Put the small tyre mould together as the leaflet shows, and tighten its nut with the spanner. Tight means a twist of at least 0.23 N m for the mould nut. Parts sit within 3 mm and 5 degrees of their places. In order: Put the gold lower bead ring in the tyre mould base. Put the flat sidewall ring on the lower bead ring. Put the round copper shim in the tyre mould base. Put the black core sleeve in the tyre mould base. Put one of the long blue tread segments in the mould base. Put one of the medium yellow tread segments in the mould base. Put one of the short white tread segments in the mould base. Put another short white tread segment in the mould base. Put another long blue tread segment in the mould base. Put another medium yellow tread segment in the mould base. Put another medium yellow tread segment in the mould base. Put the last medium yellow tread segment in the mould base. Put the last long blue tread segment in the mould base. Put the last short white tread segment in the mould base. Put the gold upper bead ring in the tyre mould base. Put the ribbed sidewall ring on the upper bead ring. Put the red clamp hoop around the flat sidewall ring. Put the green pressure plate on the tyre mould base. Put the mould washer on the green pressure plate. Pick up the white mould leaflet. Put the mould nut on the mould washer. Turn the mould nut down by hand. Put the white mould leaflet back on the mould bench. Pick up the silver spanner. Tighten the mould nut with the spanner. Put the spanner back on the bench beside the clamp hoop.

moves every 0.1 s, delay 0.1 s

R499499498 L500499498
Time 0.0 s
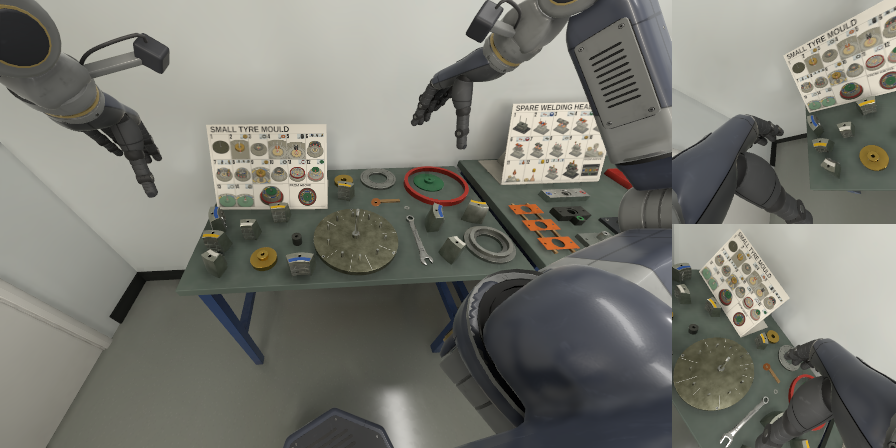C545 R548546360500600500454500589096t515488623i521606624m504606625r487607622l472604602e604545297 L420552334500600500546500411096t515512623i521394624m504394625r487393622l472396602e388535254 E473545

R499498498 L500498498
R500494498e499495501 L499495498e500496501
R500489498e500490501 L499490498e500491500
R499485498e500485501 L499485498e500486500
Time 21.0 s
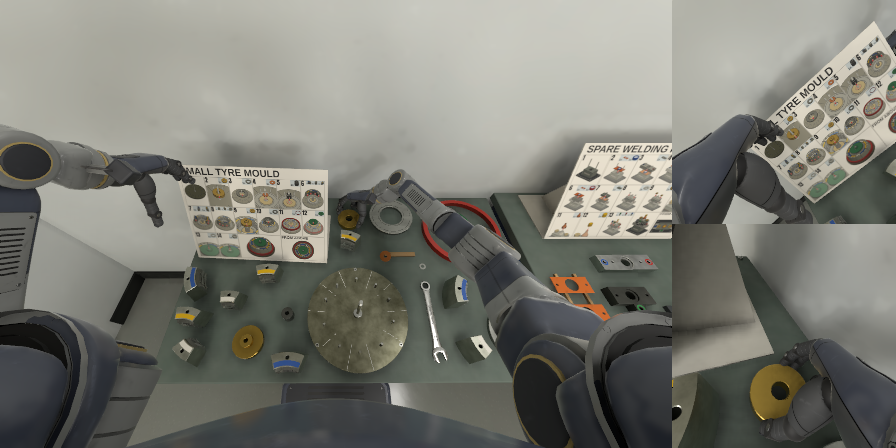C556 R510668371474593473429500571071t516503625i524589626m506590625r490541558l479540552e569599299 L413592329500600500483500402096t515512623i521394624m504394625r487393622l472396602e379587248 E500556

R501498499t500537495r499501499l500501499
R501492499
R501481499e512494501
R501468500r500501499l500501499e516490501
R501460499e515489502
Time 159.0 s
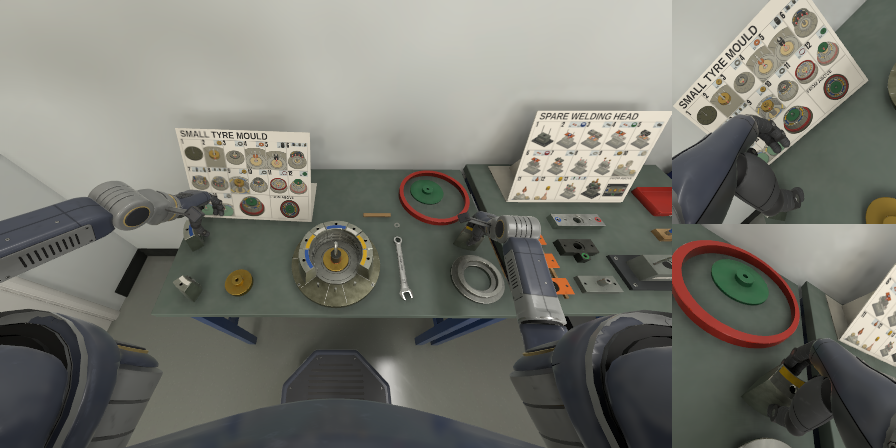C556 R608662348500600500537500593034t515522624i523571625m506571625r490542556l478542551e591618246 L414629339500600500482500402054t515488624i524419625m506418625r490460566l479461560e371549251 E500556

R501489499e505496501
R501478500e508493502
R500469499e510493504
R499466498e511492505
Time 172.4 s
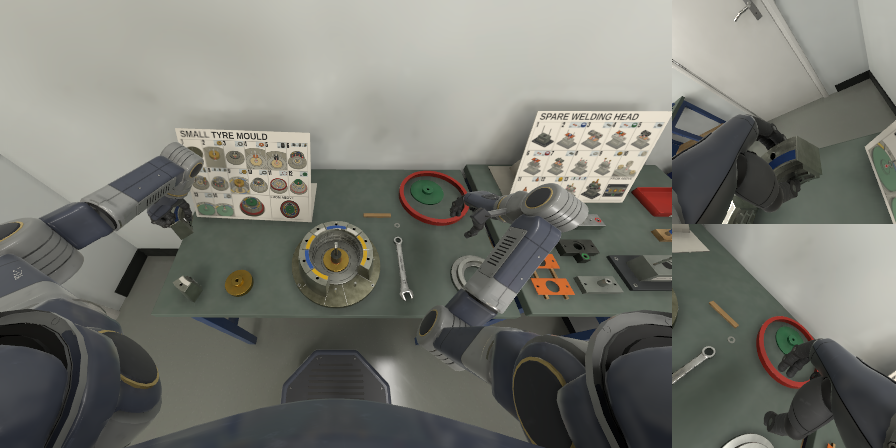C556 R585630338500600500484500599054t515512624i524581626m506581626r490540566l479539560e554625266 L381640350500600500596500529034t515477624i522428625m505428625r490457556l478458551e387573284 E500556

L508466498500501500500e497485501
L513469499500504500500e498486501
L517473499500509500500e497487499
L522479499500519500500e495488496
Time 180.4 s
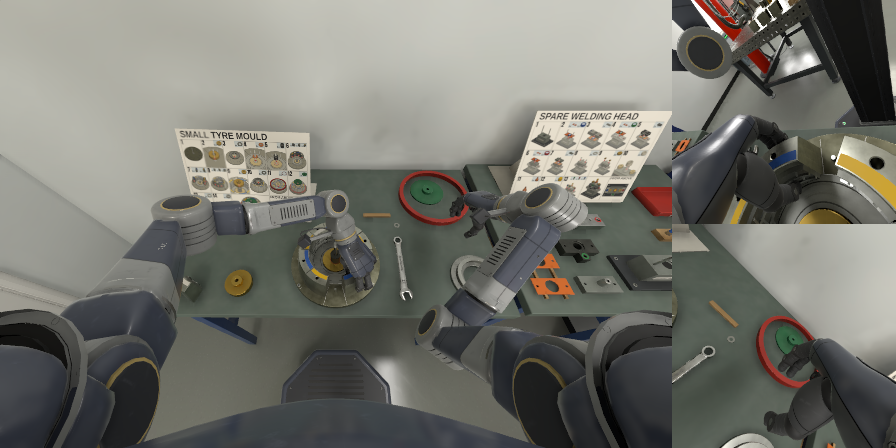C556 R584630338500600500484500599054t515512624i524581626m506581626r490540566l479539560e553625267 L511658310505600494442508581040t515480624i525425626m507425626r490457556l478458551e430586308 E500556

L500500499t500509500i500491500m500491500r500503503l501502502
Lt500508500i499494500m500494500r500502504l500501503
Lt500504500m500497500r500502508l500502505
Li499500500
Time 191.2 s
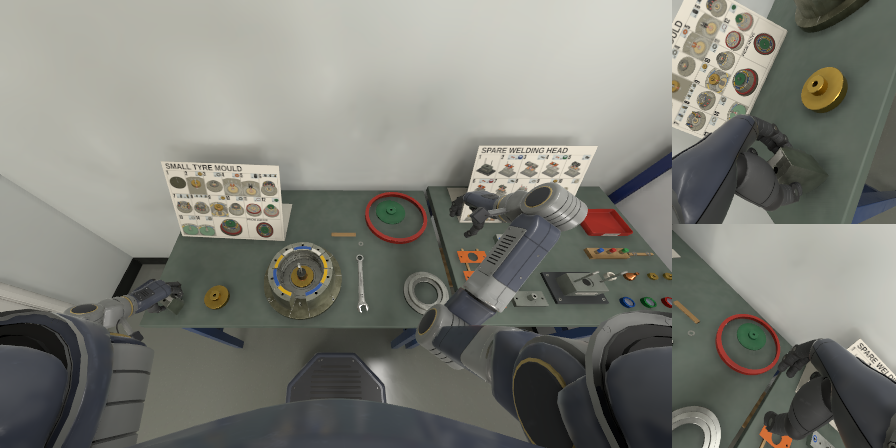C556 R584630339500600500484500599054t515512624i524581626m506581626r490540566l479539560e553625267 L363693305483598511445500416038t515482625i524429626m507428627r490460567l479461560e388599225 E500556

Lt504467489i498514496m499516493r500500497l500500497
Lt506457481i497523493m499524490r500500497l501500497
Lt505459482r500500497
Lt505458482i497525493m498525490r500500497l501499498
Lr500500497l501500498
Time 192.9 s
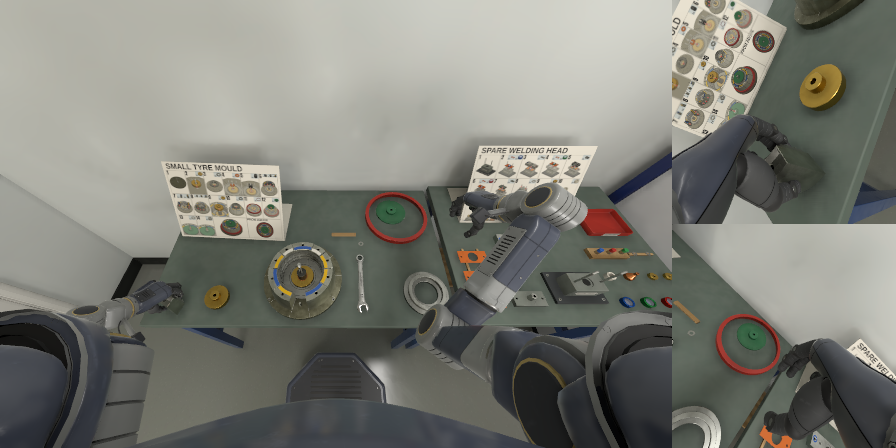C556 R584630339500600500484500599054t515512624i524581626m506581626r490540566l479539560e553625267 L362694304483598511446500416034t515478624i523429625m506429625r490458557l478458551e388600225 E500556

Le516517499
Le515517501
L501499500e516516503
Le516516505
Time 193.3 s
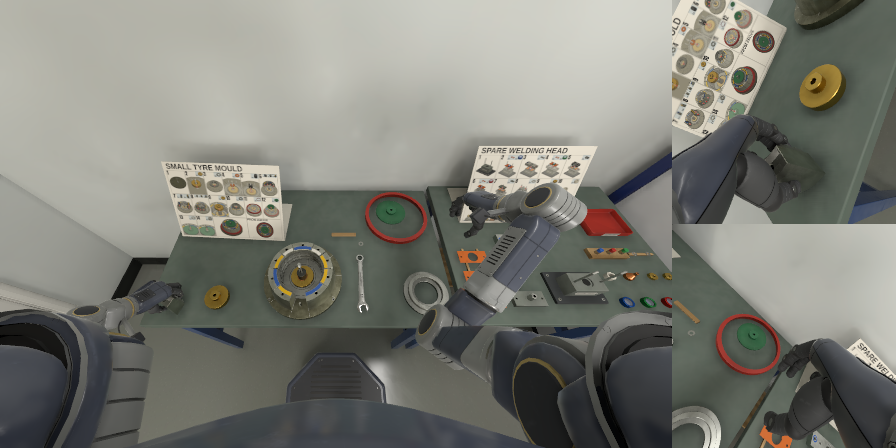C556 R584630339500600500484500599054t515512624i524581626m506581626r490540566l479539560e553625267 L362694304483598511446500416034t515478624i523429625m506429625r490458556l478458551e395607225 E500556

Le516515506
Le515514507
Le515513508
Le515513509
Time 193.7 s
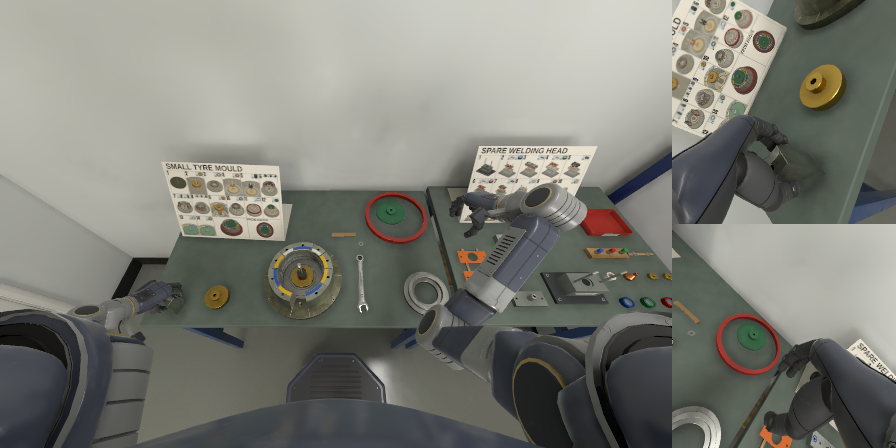C556 R584630339500600500484500599054t515512624i524581626m506581626r490540566l479539560e553625267 L362694305483598511446500416034t515478624i523429625m506430625r490458556l478458551e402613227 E500556

Le514512510
Le513510511
Le513509512
Le512509512
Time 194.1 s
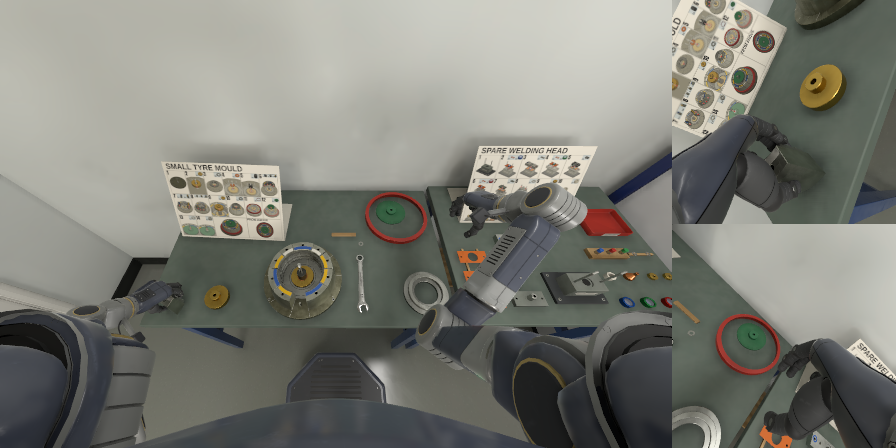C556 R584630339500600500484500599054t515512624i524581626m506581626r490540566l479539560e553625267 L362694305483598511446500416034t515478624i523429625m506430625r490458556l478458551e410619233 E500556

Le511508512
L501500499e511507513
Le510505513
Le509505513
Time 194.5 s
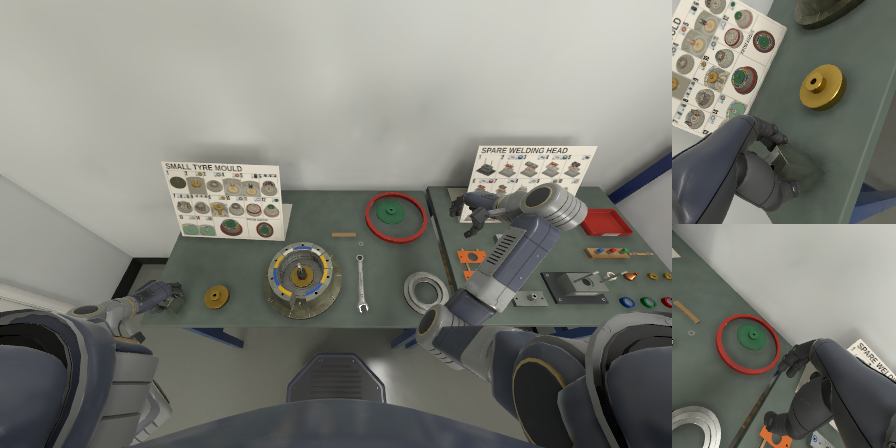C556 R584630339500600500484500599054t515512624i524581626m506581626r490540566l479539560e553625267 L362694305483598511446500416034t515478624i523429625m506430625r490458556l478458551e415622238 E500556

Le509504513
Le508504513
Le507503513
Le507502513
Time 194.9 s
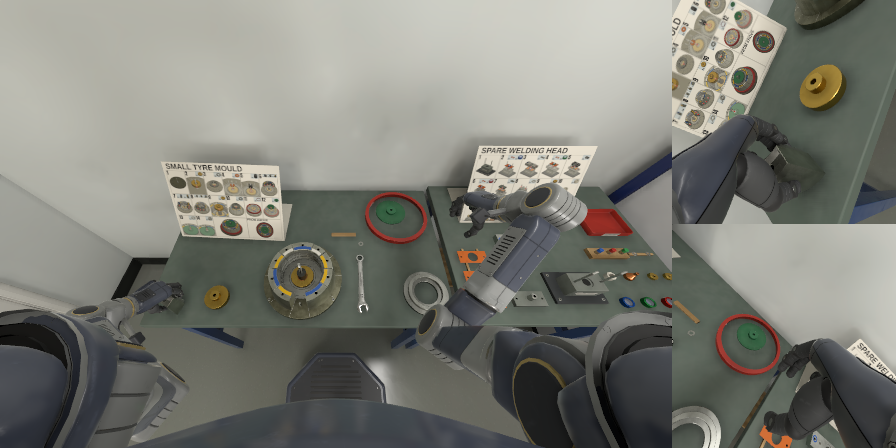C556 R584630339500600500484500599054t515512624i524581626m506581626r490540566l479539560e553625267 L362694305483598511446500416034t515478624i523429625m506430625r490458556l478458551e418624244 E500556

Le506501514
Le506501513
L501497499
L501492499
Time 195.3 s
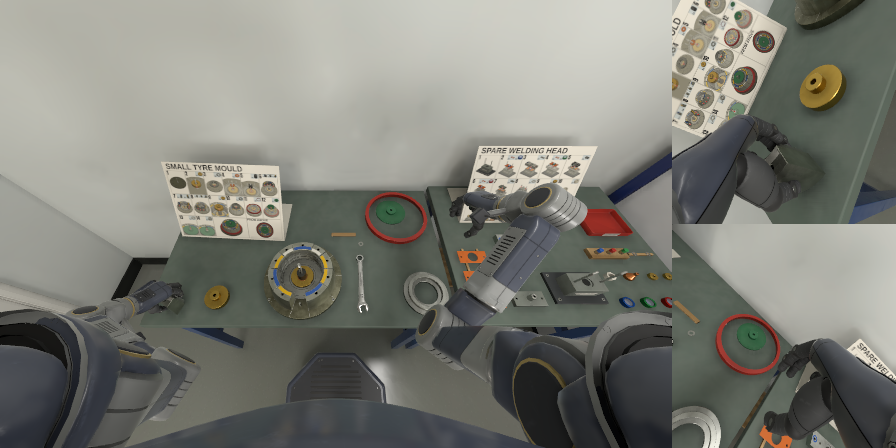C556 R584630339500600500484500599054t515512624i524581626m506581626r490540566l479539560e553625267 L363694304483598511446500416034t515478624i523429625m506430625r490458556l478458551e421625248 E500556

L499482499
L499471499
L501466499
L501464499
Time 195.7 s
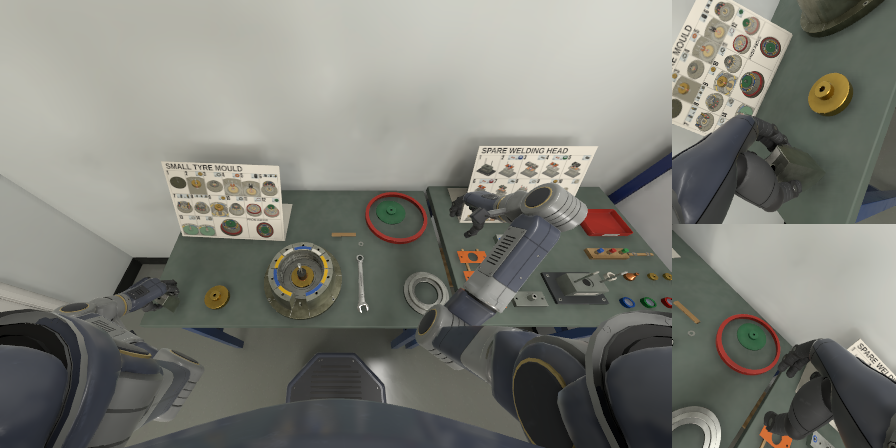C556 R585630339500600500484500599054t515512624i524581626m506581626r490540566l479539560e553625267 L363683304483598512446500416034t516479624i523429625m506430625r490458556l478458551e423625248 E500556

L501464499
L500465500
L503469502
L507472504t504456481i498523493r500499499
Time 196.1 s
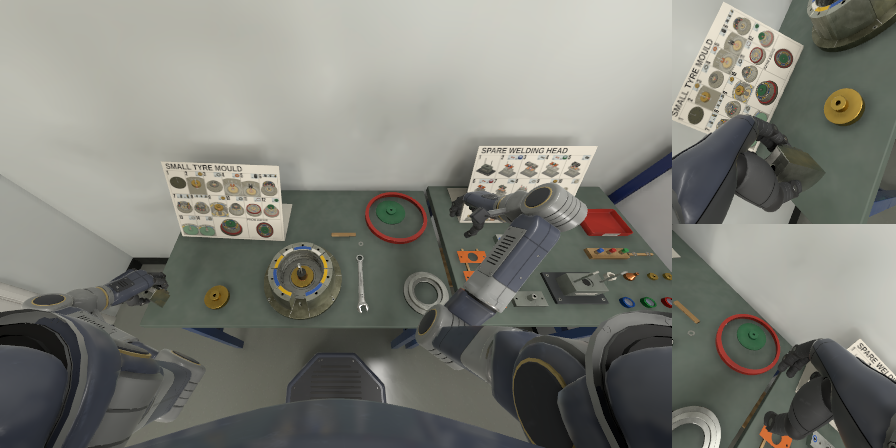C556 R584630339500600500484500599054t515512624i524581626m506581626r490540566l479539560e553625267 L363670305482598512446500416034t516479624i523429625m506430625r490458556l478458551e423625248 E500556

L517481512500498500500
L529491522500496500500
L539497530500494500500
L545498535500493500500
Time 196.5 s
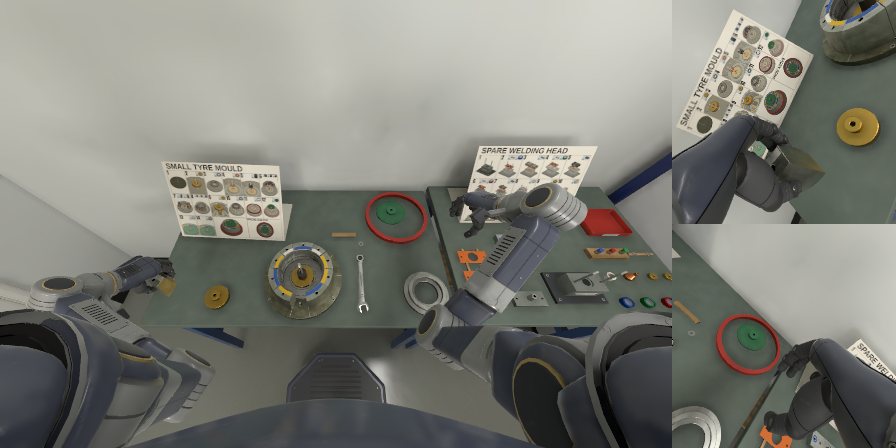C556 R585630339500600500484500599054t515512624i524581626m506581626r490540566l479539560e553625267 L374664314482598510451500413034t516479624i524429625m506430625r490457556l478458551e430627248 E500556

L548498536500493500500
L548498535500494500500
L549498532501493500500
L552499527501492500500
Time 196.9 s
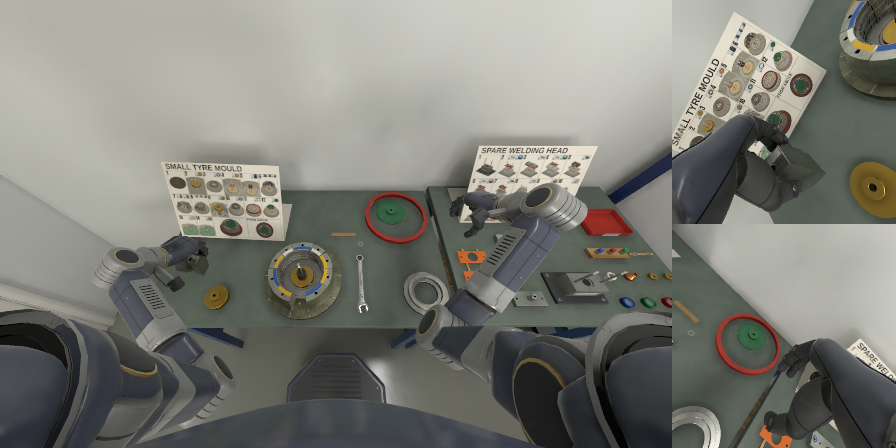C556 R584630339500600500484500599054t515512624i524581626m506581626r490540566l479539560e553625267 L393664328481598508459499409034t516479624i524429625m506430625r490457556l478458551e437629246 E500556

L556499518501492500500
L558498509501492500500
L558498497500492500500
L557498485500491500500
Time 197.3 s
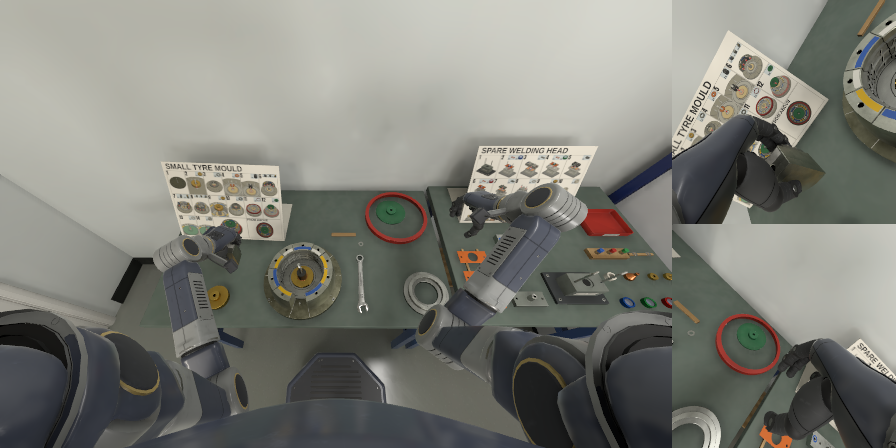C556 R584630338500600500484500599054t515512624i524581626m506581626r490540566l479539560e553625267 L418664335480598506471500404034t516479624i524429625m506430625r490457556l478458551e445629240 E500556

L554498475501492499500
L551499468501493499500
L547499463500493500500t503456480i497522493
L545499461500493500500e529480457
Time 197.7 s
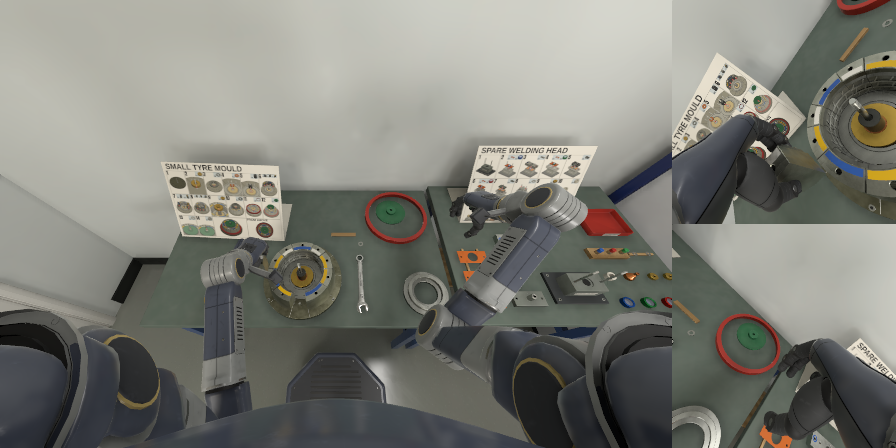C556 R584630338500600500484500599054t515512624i524581626m506581626r490540566l479539560e553625267 L441664324480598504483500402034t516479624i524429625m506430625r490457556l478458551e457626224 E500556

L544499460500493500500e526475457
L544499460499493500500e509476458
L539501463499494500500e499479465
L530505470500495500500e496483474
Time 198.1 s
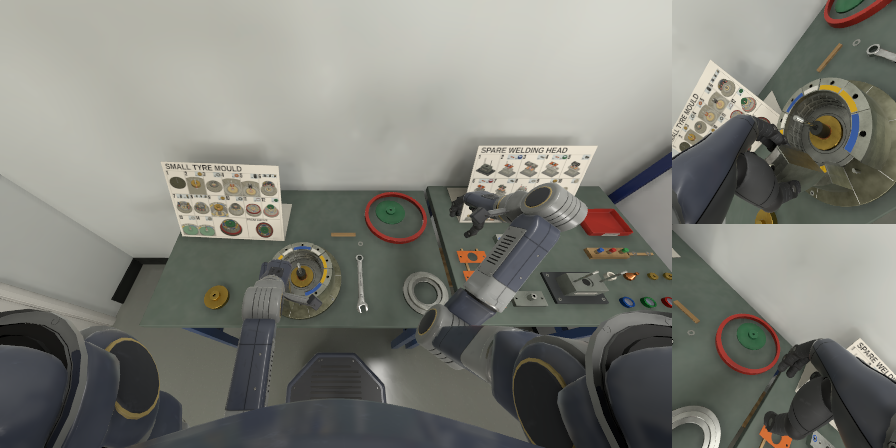C556 R584630339500600500484500599054t515512624i524581626m506581626r490540566l479539560e552625267 L461664306479598502493500400034t515478624i523429625m506430625r490457556l478458551e466616204 E500556

L519515480500496499500e495491486
L508529491
L501536497
L499535499
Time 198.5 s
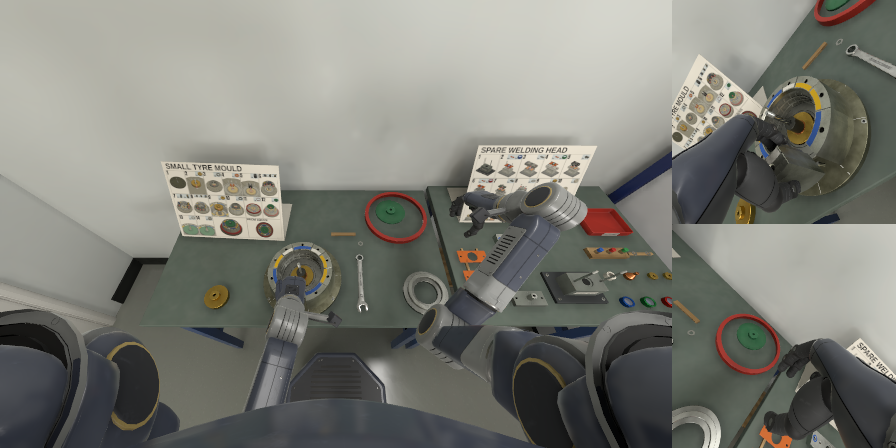C556 R584630339500600500484500599054t515512624i524581626m506581626r490540566l479539560e553625268 L468675299480598501498500400034t515478624i523429625m506430625r490457556l478458551e464611197 E500556

L499524499
L500509499
hold
hold
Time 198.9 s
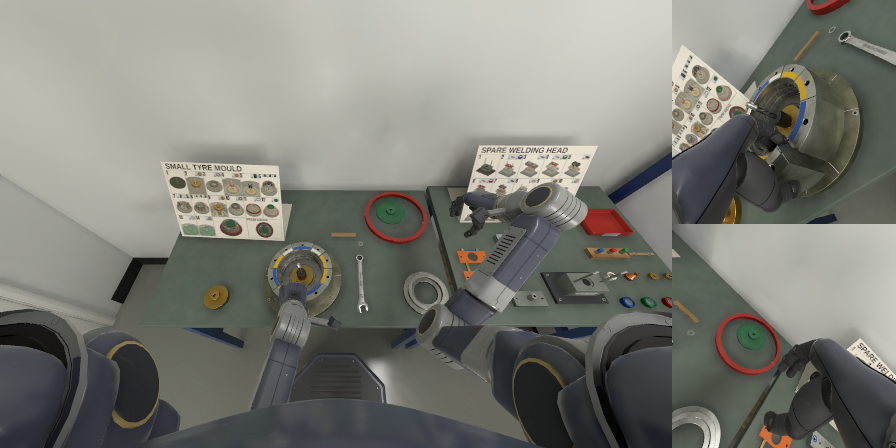C556 R584630339500600500484500599054t515512624i524581626m506581626r490540566l479539560e553625267 L468682299480598500498500400034t515478624i523429625m506430625r490457556l478458551e465612198 E500556

hold
hold
L499499499
L498499499
hold
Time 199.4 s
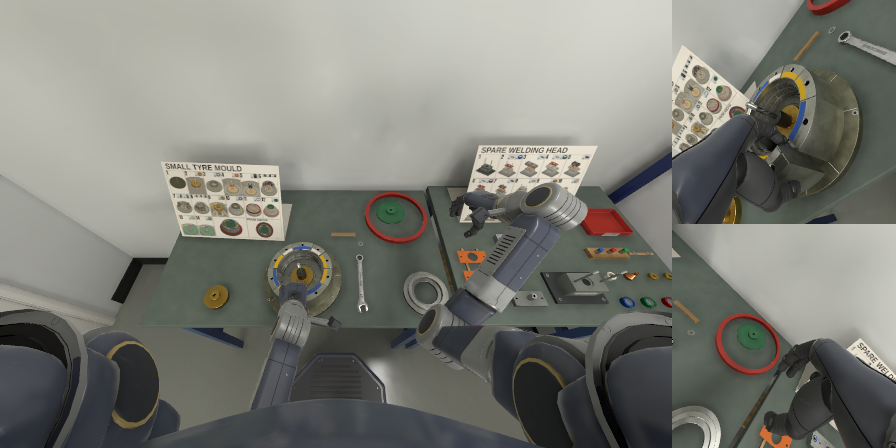C556 R584630339500600500484500599054t515512624i524581626m506581626r490540566l479539560e553625267 L468682299480598500498500400034t515478624i523429625m506430625r490457556l478458551e465612198 E500556

hold
hold
L500500505499501499500
L500500511498501498500
L499500511
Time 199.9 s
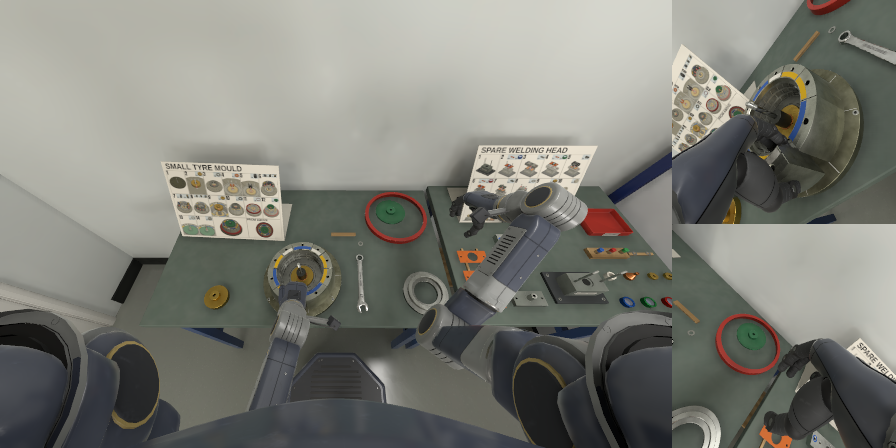C556 R584630339500600500484500599054t515512624i524581626m506581626r490540566l479539560e553625268 L468682300481598500497500400034t515478624i523429625m506430625r490457556l478458551e464613199 E500556

L499501509500500499500
L500503505
L500504501
L499508498
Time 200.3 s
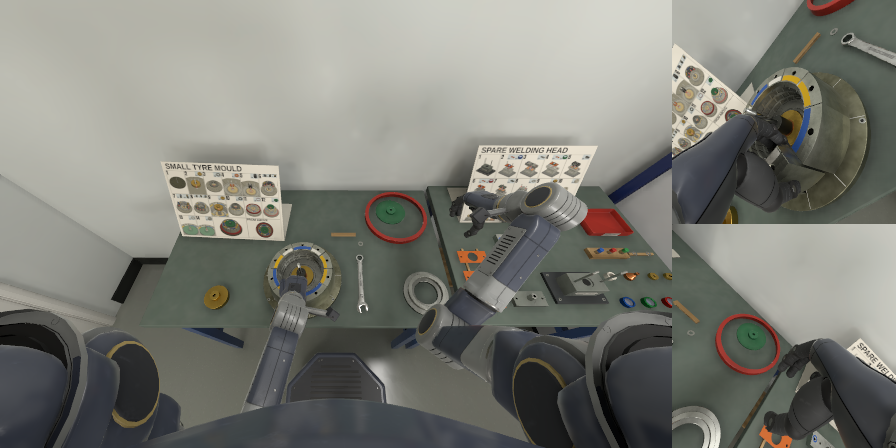C556 R584630339500600500484500599054t515512624i524581626m506581626r490540566l479539560e553625267 L468684304482598499497498400034t515478624i523429625m506430625r490457556l478458551e462617203 E500556

L499511498
L500510499
L499508500
L499504499
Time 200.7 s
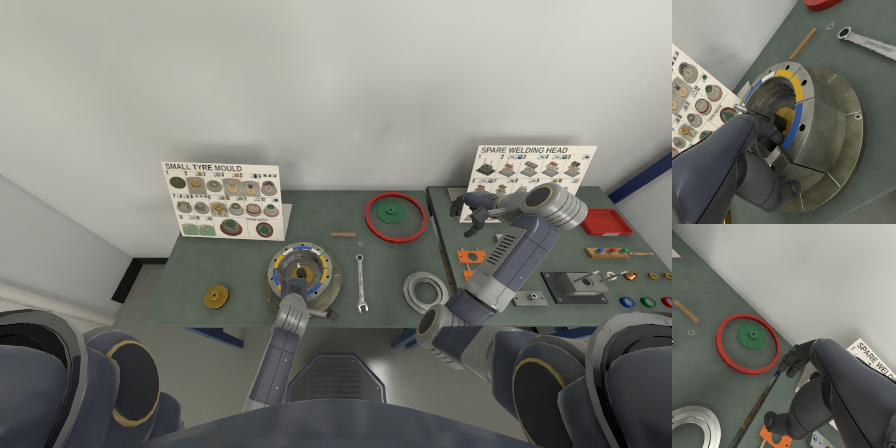C556 R584630339500600500484500599054t515512624i524581626m506581626r490540566l479539560e553625267 L468688304482598499497498400034t514478624i523429625m506430625r490457556l478458551e462617204 E500556

hold
hold
hold
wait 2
Le488504502
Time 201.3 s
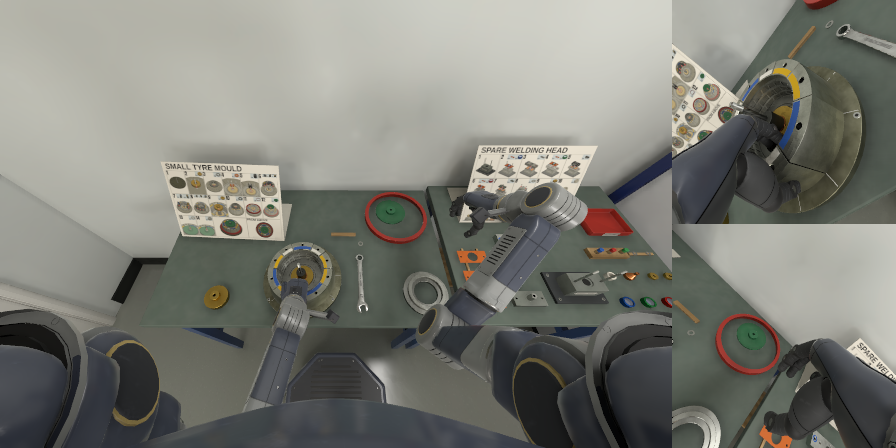C556 R584630339500600500484500599054t515512624i524581626m506581626r490540566l479539560e553625267 L468689304482598499497498400034t514478624i523429625m506430625r490457556l478458551e462617204 E500556

Le479506504
Le479506504
Le480505505
hold
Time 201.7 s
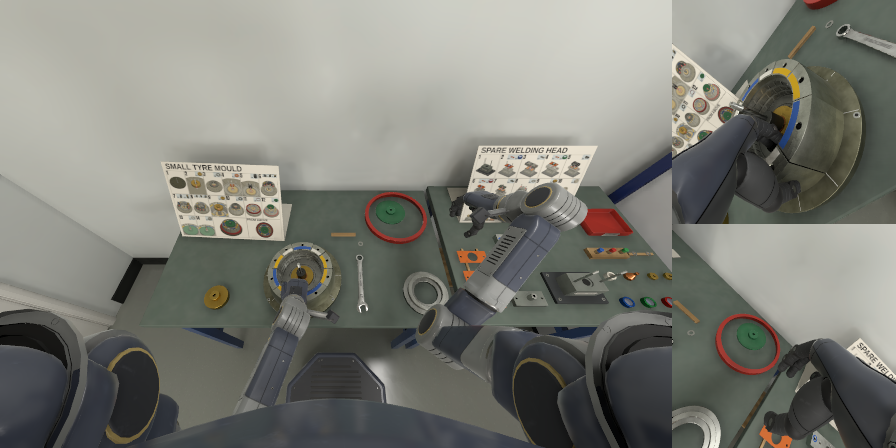C556 R584630339500600500484500599054t515512624i524581626m506581626r490540566l479539560e553625267 L468689304482598499497498400034t514478624i523429625m506430625r490457556l478458551e455619205 E500556

Le493502503
hold
hold
L499500499t504460484i499520494m499521491
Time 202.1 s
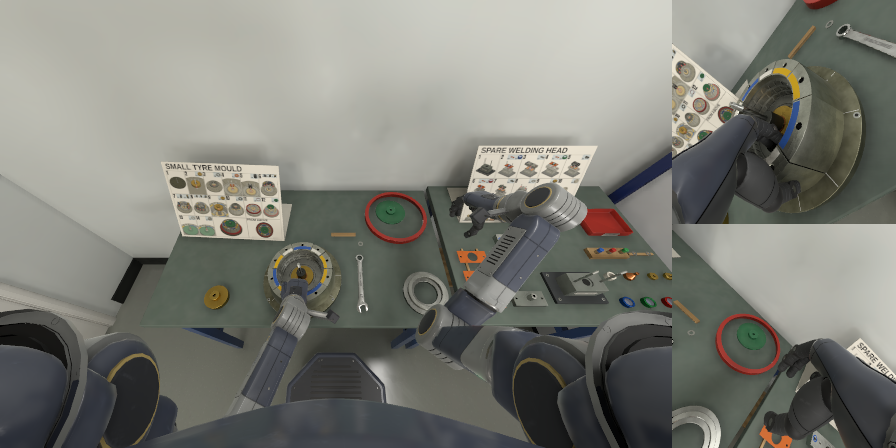C556 R584630339500600500484500599054t515512624i524581626m506581626r490540566l479539560e553625267 L468689304482598499497498400035t514479624i524429625m506430625r490457556l478458551e451620206 E500556

Lt501481495i500509498m500510497
L500501499t500501500i499500500m500500501
Lt500501500i499498500m500498500
Lt500502500i500497500m500497500
Lt500502500i500496500m500496500
L499500499t501508500i500491500m500491500r500501502l500501502
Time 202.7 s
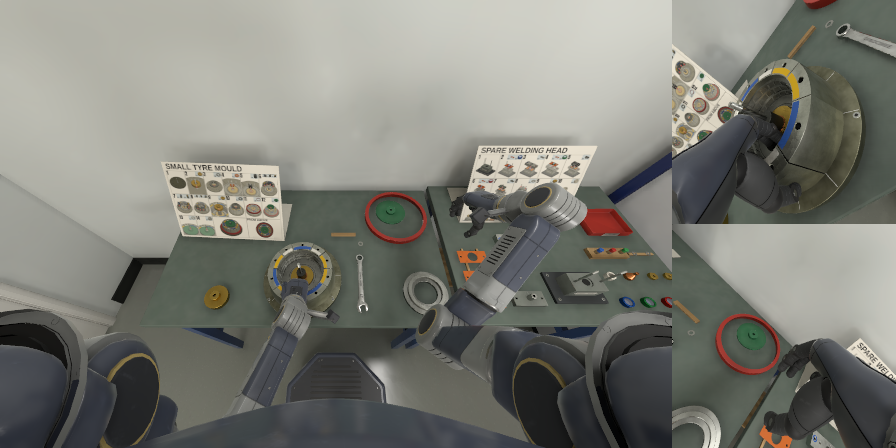C556 R584630339500600500484500599054t515512624i524581626m506581626r490540566l479539560e553625267 L468690304482598499497498400042t514482624i523426626m506426626r490457556l478458551e451620207 E500556

Lt501514500i500484500m500485500r500502506l500501503
Lt501520500i501479500m500479499r500501505l501503504
Lt500522499i501478499m500476499r500501503l501501505
Lt500517498r500500502
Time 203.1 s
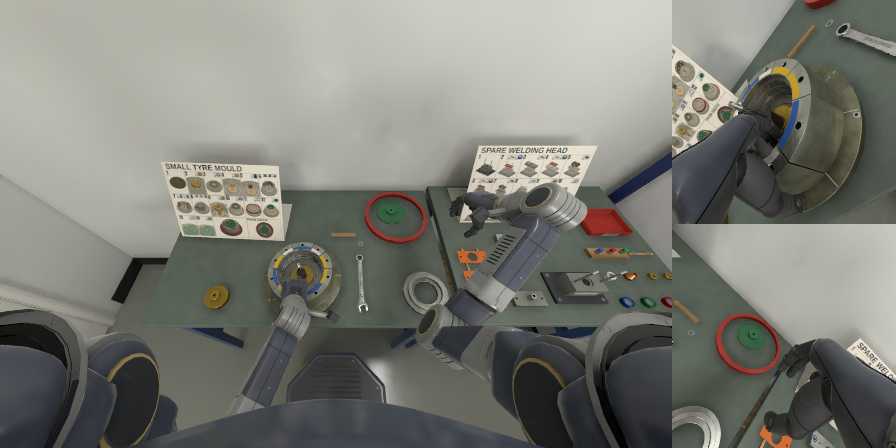C556 R584630339500600500484500599054t515512624i524581626m506581626r490540566l479539560e553625267 L468690304482598499497498400088t515504624i524401626m507402626r490459561l479461556e451620206 E500556

Li500493499r500500502l500500503
Lt500502499r500500502
Lr500500502l500500502
Lr500500502
Lr500500502
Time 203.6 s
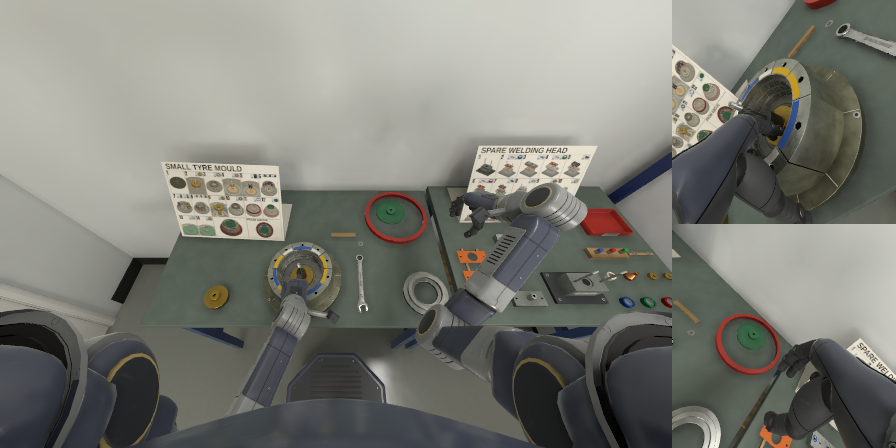C556 R584630339500600500484500599054t515512624i524581626m506581626r490540566l479539560e553625267 L468690304482598499497498400096t515512623i524396625m507394625r490459565l479461560e451620206 E500556

hold
Lr500501501
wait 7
L500499499
L499498499
L498489500
L497477501
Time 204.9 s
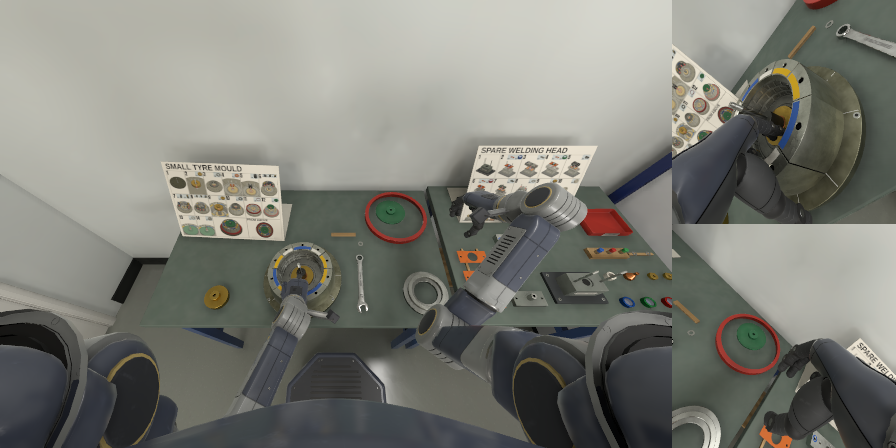C556 R584630339500600500484500599054t515512624i524581626m506581626r490540566l479539560e553625267 L468689304482598499497498400096t515512623i524396625m507394625r490460566l479461560e451620206 E500556

L493471503
L488471506500499500500
L481475512500490499500
L473480518500478497500
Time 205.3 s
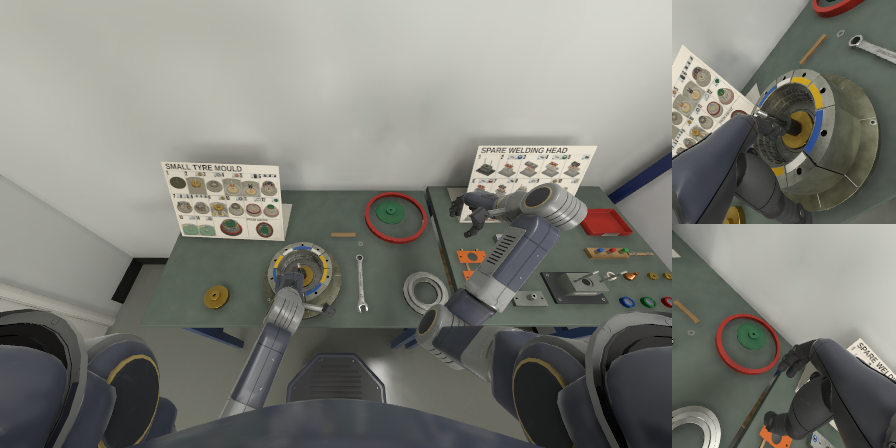C556 R584630339500600500484500599054t515512624i524581626m506581626r490540566l479539560e553625268 L464677307482598499499499400096t515512623i524396625m507394625r490460566l479461560e451621207 E500556

L463487523501471497500
L455494527501469497500
L451498526502468497500
L450499521502468497500
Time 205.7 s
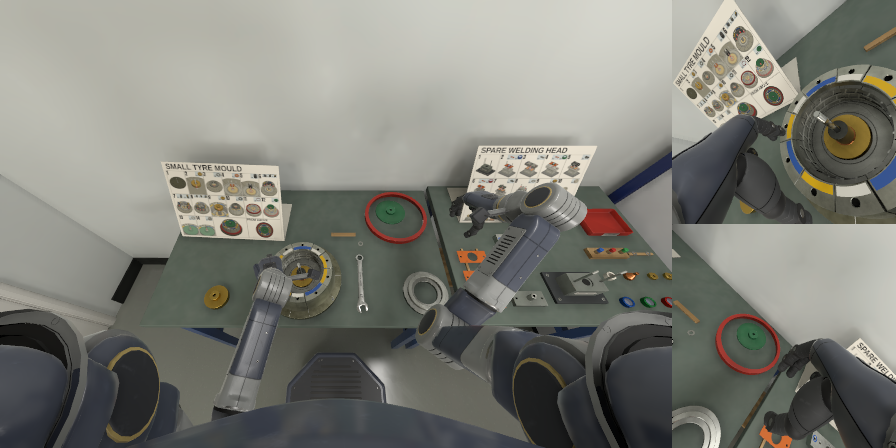C556 R584630339500600500484500599054t515512624i524581626m506581626r490540566l479539560e553625267 L450672316488599494537499407096t515512623i524396625m507394625r490460566l479461560e452625217 E500556

L449499512502468498500
L448499504503468498500
L447499495504469498500
L447500486503469499500
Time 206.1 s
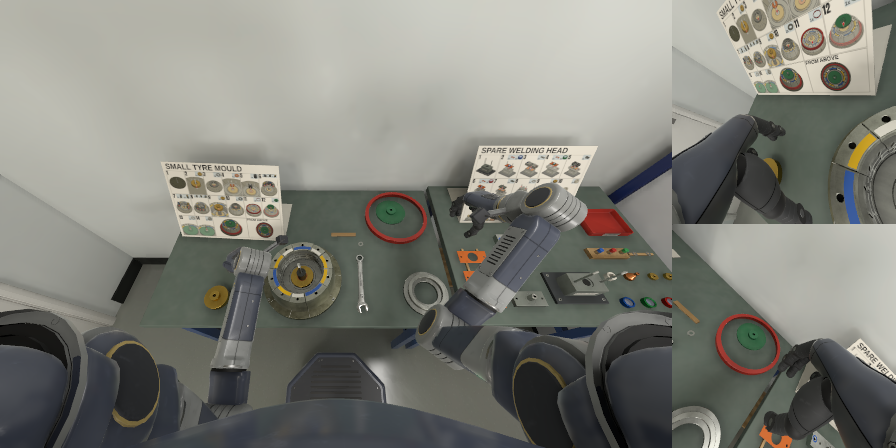C556 R584630339500600500484500599054t515512624i524581626m506581626r490540566l479539560e553625267 L425672322497600494581499441096t515512623i524396625m507394625r490460566l479461560e449629231 E500556

L449502480503468499500
L452505477503468500500
L460512479503474500500
L469521483502481500500
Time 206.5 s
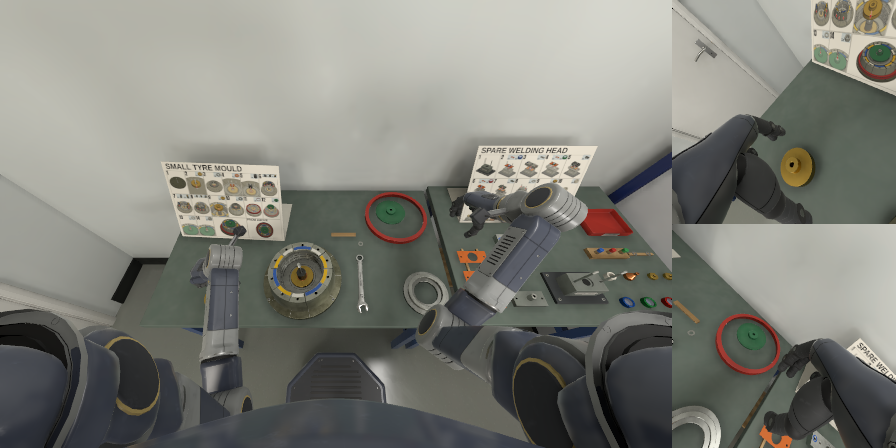C556 R584630339500600500484500599054t515512624i524581626m506581626r490540566l479539560e553625267 L405673315500600498598499480096t515512623i524396625m507394625r490460566l479461560e449629234 E500556

L479528488501489501500
L489531493501496501500
L496522497
L499508498
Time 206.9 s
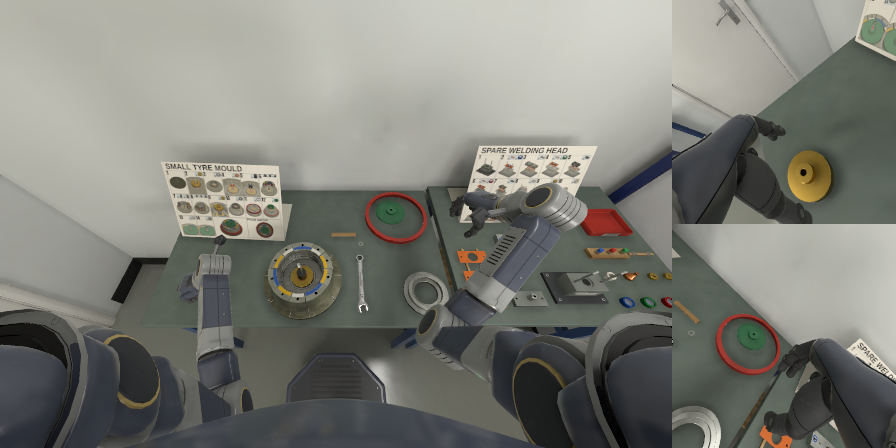C556 R584630339500600500484500599054t515512624i524581626m506581626r490540566l479539560e553625267 L395685310500600500600500500096t515512623i524396625m507394625r490460566l479461560e449629235 E500556

hold
hold
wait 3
L501500500
hold
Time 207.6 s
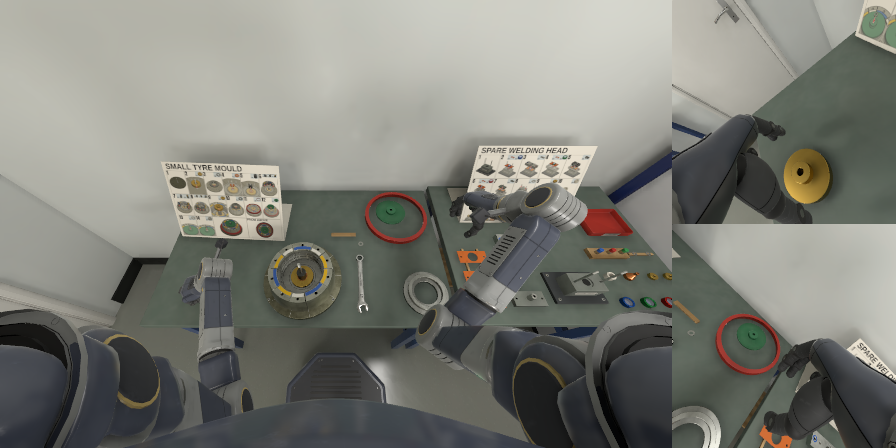C556 R584630339500600500484500599054t515512624i524581626m506581626r490540566l479539560e553625267 L395687310500600500600500499096t515512623i524396625m507394625r490460566l479461560e449629235 E500556

hold
hold
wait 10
L501510499
L501520498
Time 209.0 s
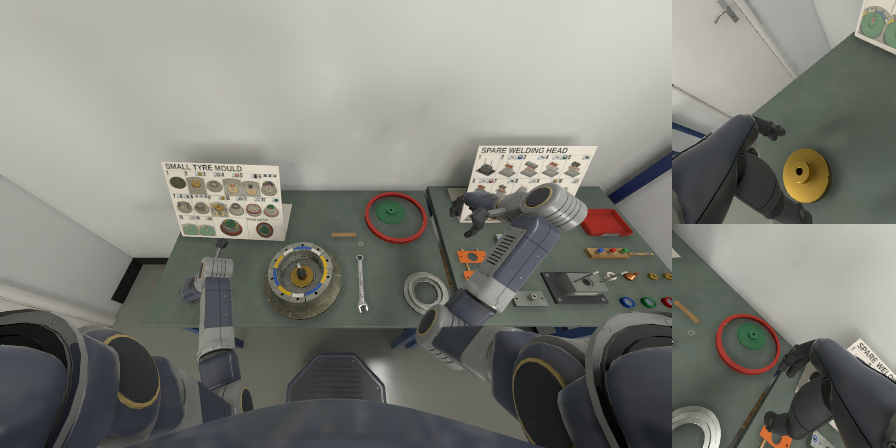C556 R584630339500600500484500599054t515512624i524581626m506581626r490540566l479539560e553625267 L395688310500600500600500499096t515512623i524396625m507394625r490460566l479461560e449629235 E500556

L500523499499500500500
L500520499
L500512499
hold
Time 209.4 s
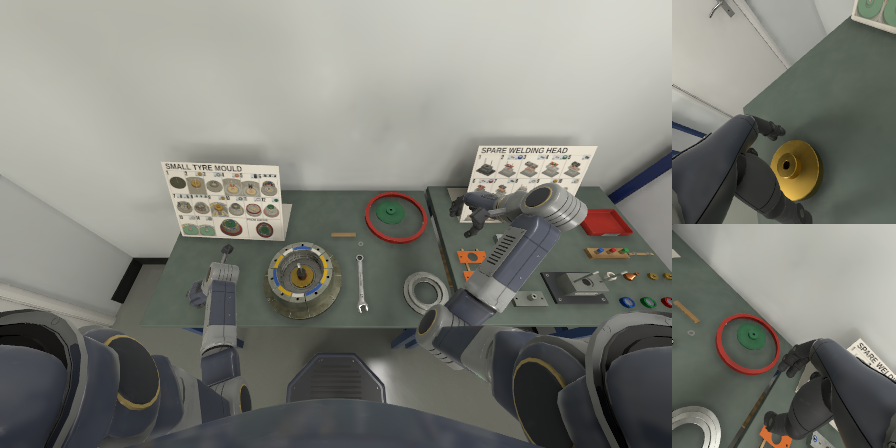C556 R584630339500600500484500599054t515512624i524581626m506581626r490540566l479539560e553625267 L395697310500600499600500499096t515512623i524396625m507394625r490460566l479461560e448629237 E500556

hold
hold
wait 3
L500504499t500488502i500506501m500506501
L500508499t500482501i500512500m500513500
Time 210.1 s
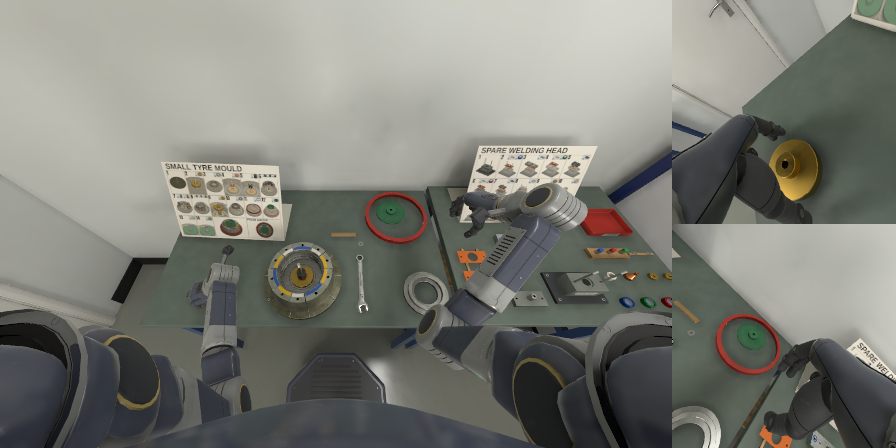C556 R584630339500600500484500599054t515512624i524581626m506581626r490540566l479539560e553625267 L395698310500600499600500499096t515512623i524396625m507394625r490460566l479461560e447629237 E500556

L500506499t500484501
Lt500488500i500506498m500511499
Lt500500501i500494499m500512500
Lt501486500i500504501m500504500r500500499l500500499
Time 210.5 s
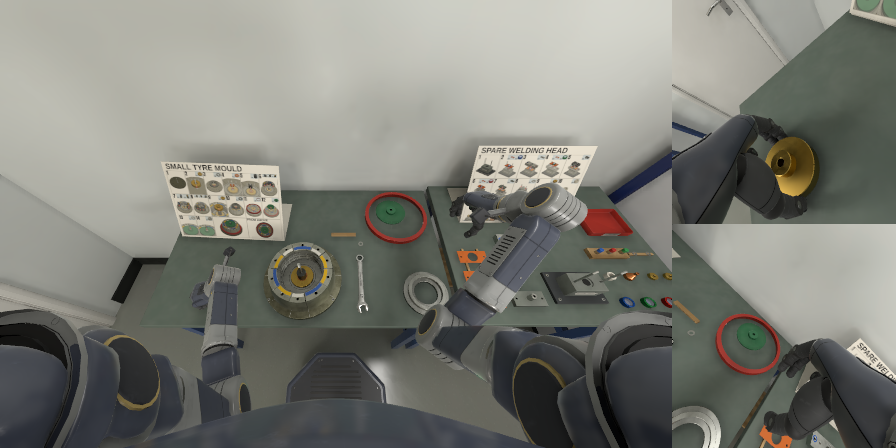C556 R584630339500600500484500599054t515512624i524581626m506581626r490540566l479539560e553625267 L395700310500600499600500499075t515497624i524407625m506408625r490460566l479461560e447629237 E500556

Lt502472498i499512501m500509499r500500497l500500497
Lt502462495i499518501m500513499l501500497
Li499515501m499515499r500500497
Li499516500m499516498r500500497l501499498
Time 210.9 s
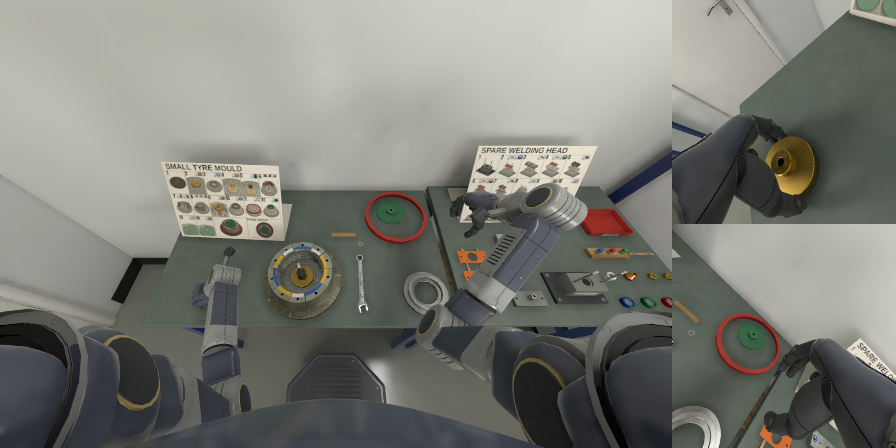C556 R584630339500600500484500599054t515512624i524581626m506581626r490540566l479539560e553625267 L395700310500600499600500499072t515495624i524407626m506408625r490460563l479461557e447629237 E500556

Lr500500497l500500498
Lr500500497l500500498
Lr500500497l500500498
hold
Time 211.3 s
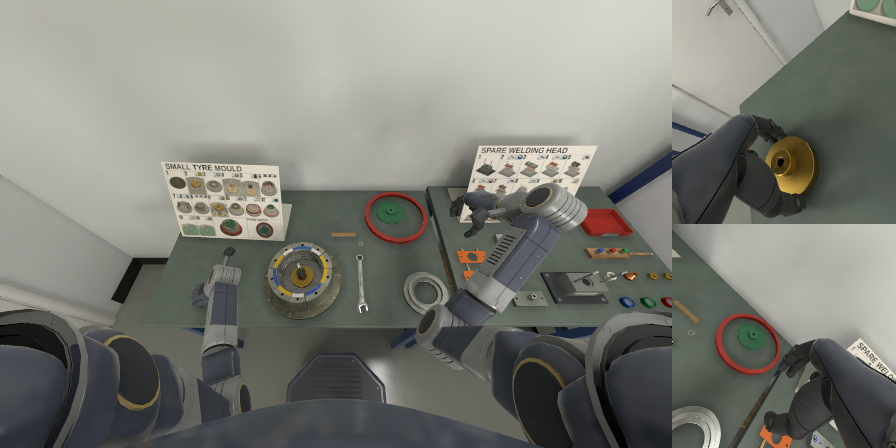C556 R584630339500600500484500599054t515512624i524581626m506581626r490540566l479539560e553625267 L395700310500600499600500499072t514495624i524408626m506408625r491460560l479460555e447629237 E500556

Lr500499498l500499498
hold
hold
Lr499499499l500499499
hold
hold
Lt503465494r500499499l500500499
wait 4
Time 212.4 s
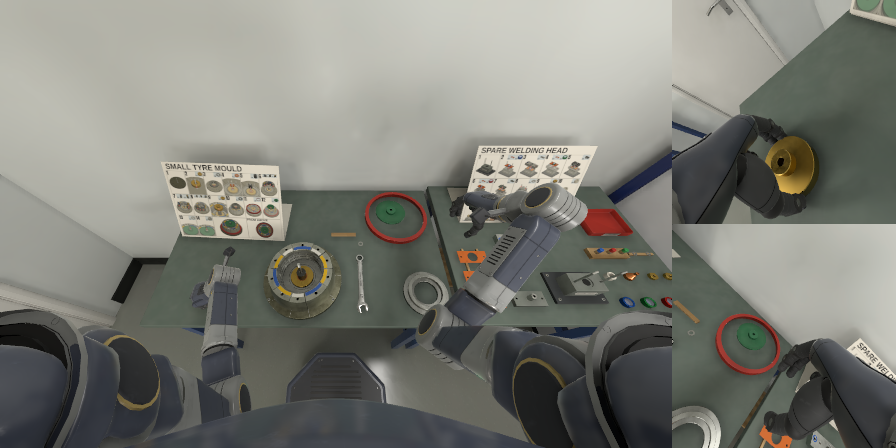C556 R584630339500600500484500599054t515512624i524581626m506581626r490540566l479539560e553625267 L395700310500600499600500499072t515495624i524408626m506408625r490458556l478459551e447629237 E500556

Le495500499
Le493500499
Le490500498
Le485500497
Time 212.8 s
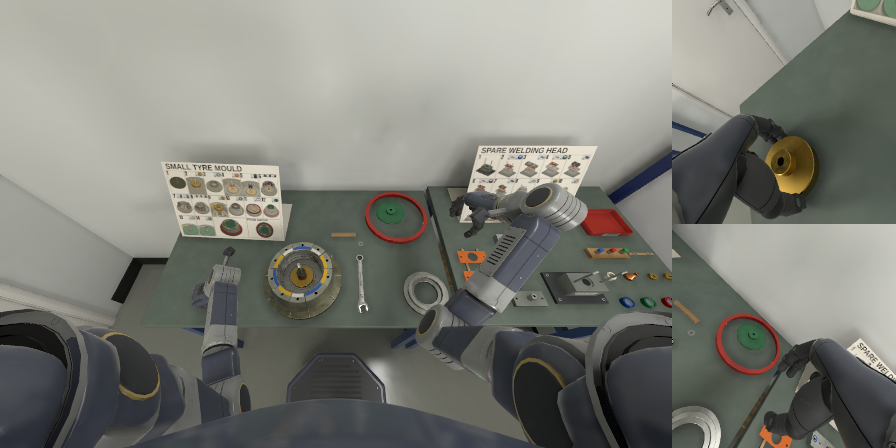C556 R584630339500600500484500599054t515512624i524581626m506581626r490540566l479539560e553625267 L395700310500600499600500499072t515494624i524407625m506408625r490458556l478459551e447629237 E500556

L499500499e476499494
L499500496500500500500e464497490
Le454495488
Le448492488
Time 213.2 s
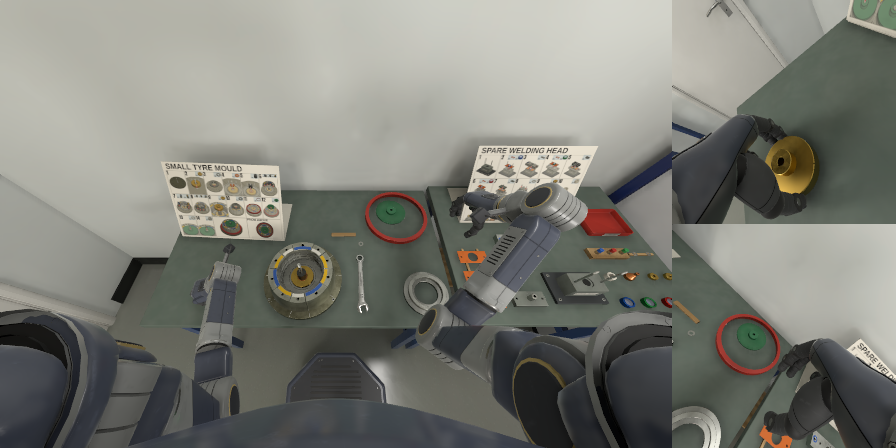C556 R584630339500600500484500599054t515512624i524581626m506581626r490540566l479539560e553625267 L395699313500600501600500500072t515494624i524407625m506408625r490458556l478459551e442629237 E500556

L502499488e448489492
Le463490500
Lt499466495m501516499r500499500
hold
